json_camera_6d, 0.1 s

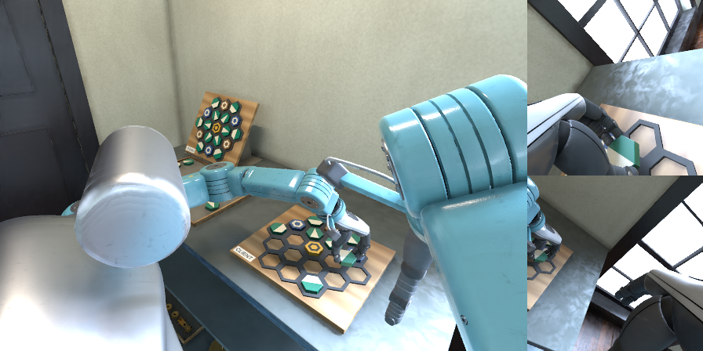R 183 128 316, -3 89 46, 83 -24 51, 96, tips 15 -12 123, 21 106 124, 4 106 125. L 205 196 682, -3 89 46, -95 11 -29, 39, tips 15 -20 124, 21 -74 126, 4 -74 125. Base. Camera 550, 3 -89 -46
{"right": {"position": [0.183, 0.128, 0.316], "rotation": [-0.561, -0.395, 0.727, 0.827, -0.239, 0.509], "gripper": 0.096, "thumb": [0.015, -0.012, 0.123], "index": [0.021, 0.106, 0.124], "middle": [0.004, 0.106, 0.125]}, "left": {"position": [0.205, 0.196, 0.682], "rotation": [0.313, 0.446, -0.839, -0.949, 0.115, -0.293], "gripper": 0.039, "thumb": [0.015, -0.020, 0.124], "index": [0.021, -0.074, 0.126], "middle": [0.004, -0.074, 0.125]}, "base": [0.000, 0.000, 0.000]}

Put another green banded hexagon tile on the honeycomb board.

{"right": {"position": [0.183, 0.128, 0.317], "rotation": [-0.561, -0.396, 0.727, 0.827, -0.239, 0.509], "gripper": 0.096, "thumb": [0.015, -0.012, 0.123], "index": [0.021, 0.106, 0.124], "middle": [0.004, 0.106, 0.125]}, "left": {"position": [0.225, 0.207, 0.672], "rotation": [0.317, 0.444, -0.838, -0.948, 0.123, -0.293], "gripper": 0.025, "thumb": [0.016, -0.032, 0.122], "index": [0.021, -0.066, 0.124], "middle": [0.004, -0.070, 0.124]}, "base": [0.000, 0.000, 0.000]}
